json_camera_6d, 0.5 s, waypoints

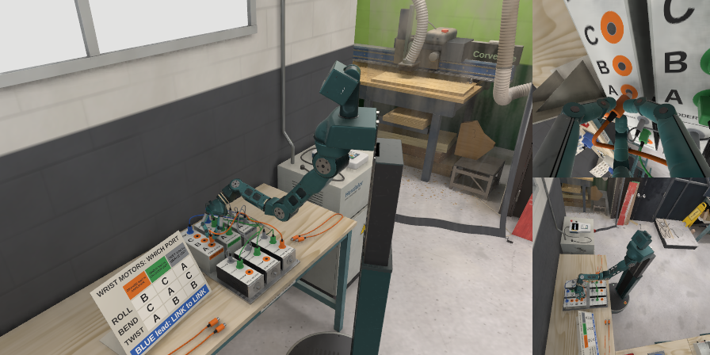R -242 257 1821, -19 98 -4, 97 20 15, 16, tips 0 -18 153, 11 6 150, -16 9 152. Base. Camera 1252, -2 -88 -48
{"arm": {"position": [-0.242, 0.257, 1.821], "rotation": [-0.157, 0.011, 0.988, 0.969, 0.195, 0.152], "gripper": 0.016, "thumb": [0.000, -0.018, 0.153], "index": [0.011, 0.006, 0.150], "middle": [-0.016, 0.009, 0.152]}, "base": [0.000, 0.000, 0.000]}

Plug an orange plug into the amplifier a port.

{"arm": {"position": [-0.244, 0.259, 1.820], "rotation": [-0.157, 0.011, 0.988, 0.969, 0.195, 0.152], "gripper": 0.001, "thumb": [0.000, -0.009, 0.149], "index": [0.007, 0.004, 0.147], "middle": [-0.006, 0.004, 0.147]}, "base": [0.000, 0.000, 0.000]}
